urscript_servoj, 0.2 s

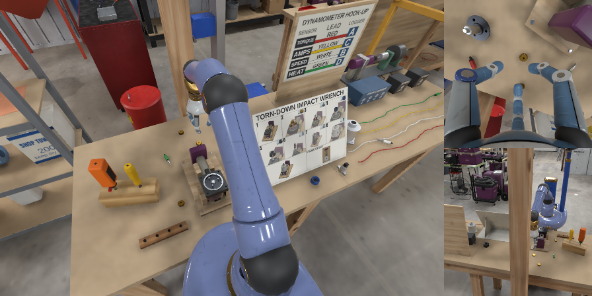R joints 5 49 1 67 -1 65 -95, 641 -48 109, -1 0 -100, -1 100 0, 47, tips 0 -37 147, 25 15 147, -25 15 147. Torso joints 593. Base. Camera 11 121 733, 59 -25 -77, -39 -92 0
servoj([0.0918, 0.8514, 0.0153, 1.1671, -0.0115, 1.1296, -1.6578])
rq_move(170)
set_thumb([0.000, -0.037, 0.147])
set_index([0.025, 0.015, 0.147])
set_middle([-0.025, 0.015, 0.147])
set_torso([0.593])
set_base([0.000, 0.000, 0.0000])

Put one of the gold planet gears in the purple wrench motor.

servoj([0.0754, 0.8834, 0.0191, 1.2484, -0.0164, 1.0081, -1.6359])
rq_move(190)
set_thumb([0.000, -0.028, 0.145])
set_index([0.017, 0.010, 0.144])
set_middle([-0.018, 0.010, 0.144])
